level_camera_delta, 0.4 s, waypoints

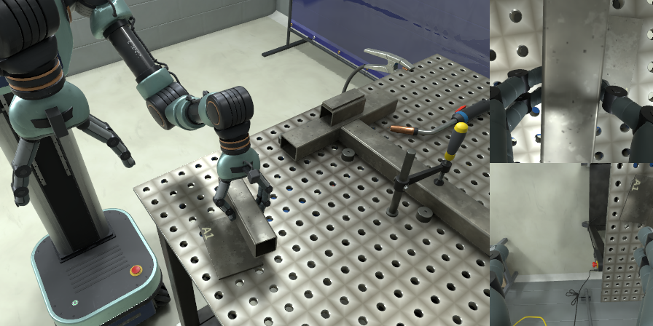R -243 414 414, 0 100 0, 83 0 56, 126, tips 0 -75 146, 12 74 147, -12 74 147. L -4 685 574, 12 96 -26, -91 0 -40, 44, tips 0 30 145, 12 -31 146, -12 -31 146. Camera 763, 0 69 72, 100 1 0

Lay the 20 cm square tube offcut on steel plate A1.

R499500500 L473500476500505500485t500472490i500522494m500522494
